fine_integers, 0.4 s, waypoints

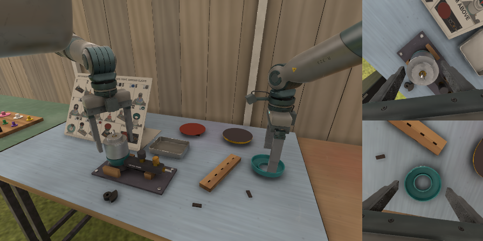R 482 -439 58, 0 0 -100, 100 9 0, 121. L 306 33 109, 0 0 -100, 87 -50 0, 90. Base. Camera -105 -379 431, 83 36 -42, 39 -92 -2
48164,-43873,5845,21121,23175,-15,12054,30609,3293,10882,27169,15743,-96,9046,0,0,0

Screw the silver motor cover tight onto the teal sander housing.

48168,-43879,5843,21122,23176,-12,12054,30660,3249,10931,27174,15739,-97,8044,-1,3,0
